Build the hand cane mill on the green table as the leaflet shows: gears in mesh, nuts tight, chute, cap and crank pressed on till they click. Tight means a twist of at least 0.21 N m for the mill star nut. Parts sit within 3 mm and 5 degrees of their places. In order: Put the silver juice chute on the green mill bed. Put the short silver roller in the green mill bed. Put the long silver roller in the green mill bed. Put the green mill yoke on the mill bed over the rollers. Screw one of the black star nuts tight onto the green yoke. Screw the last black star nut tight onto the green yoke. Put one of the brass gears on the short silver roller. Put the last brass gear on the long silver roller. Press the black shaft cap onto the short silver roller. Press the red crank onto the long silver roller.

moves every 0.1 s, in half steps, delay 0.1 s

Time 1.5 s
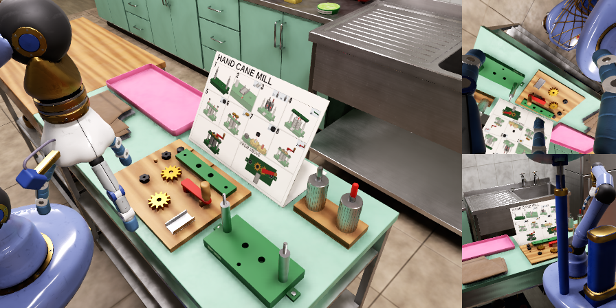C541 R445599345500600500429500570142t500418647i571541647m429541647e367549326

hold
B500498500
B500492499
B501483497
B501475496
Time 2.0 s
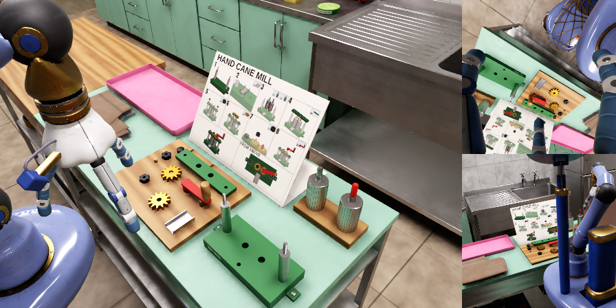C541 R446599343500600500429500570142t500418647i571541647m429541647e368549325

B501468496
B501461495
B501455494
B501452493
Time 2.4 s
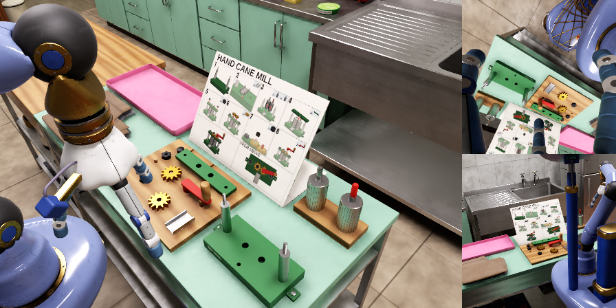C541 R457599332500600500430500571142t500418647i571541647m429541647e377549316

B501450493
B501448492
B501449493
B501450493
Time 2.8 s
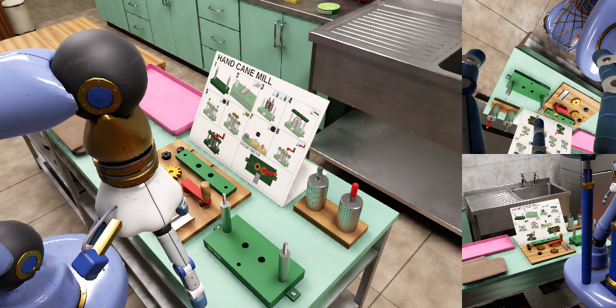C541 R473599314500600500432500573142t500418647i571541647m429541647e392549301

B501455494
B501460494
B501466495
B501473496
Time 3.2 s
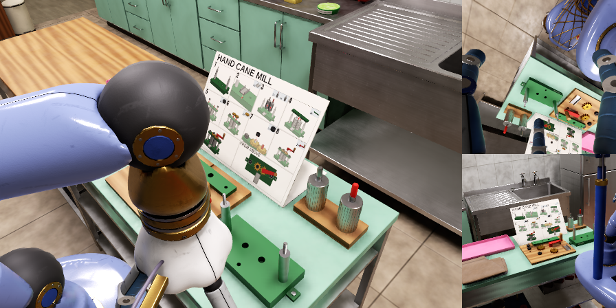C541 R487599298500600500433499574142t500418647i571541647m429541647e408549284

B500481498
B500490499
hold
hold
